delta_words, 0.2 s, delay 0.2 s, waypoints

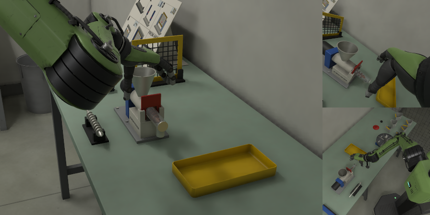R -31 419 961, 15 98 16, 83 -21 51, 96, tips 15 -12 123, 21 106 124, 4 106 125, -13 107 122. Camera 615, 1 45 90, 100 -1 0

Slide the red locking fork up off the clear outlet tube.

R right 17 down 22 away 58 tipnear 7 cw 10 tipleft 5t500500500m500500500r500500500
